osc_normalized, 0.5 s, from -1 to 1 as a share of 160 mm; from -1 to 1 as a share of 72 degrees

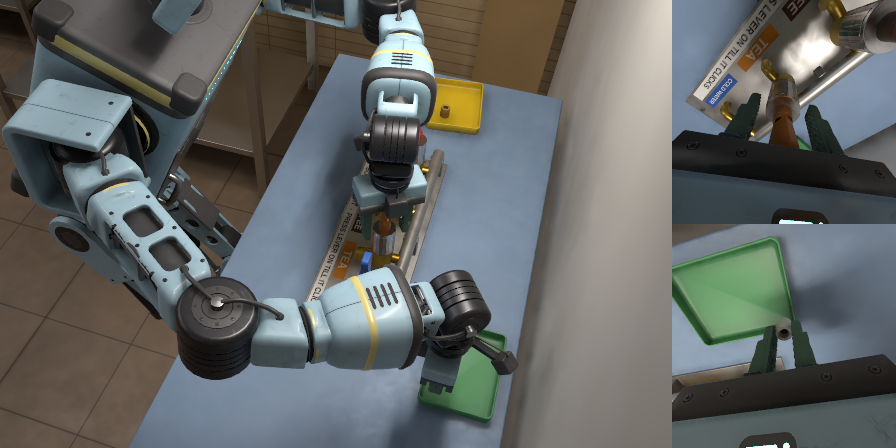R 605 -318 75, 0 0 -100, -6 -100 0, 19. L 468 -90 128, -1 0 -100, 86 51 -1, 56. Base. Camera 573 -822 1033, -16 61 -77, 97 26 0

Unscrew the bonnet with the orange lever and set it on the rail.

[0.000, 0.000, 0.000, 0.000, 0.000, 0.000, 0.83, 0.001, 0.002, -0.022, -0.001, 0.000, -0.017, 0.47, 0.000, 0.000, 0.000]
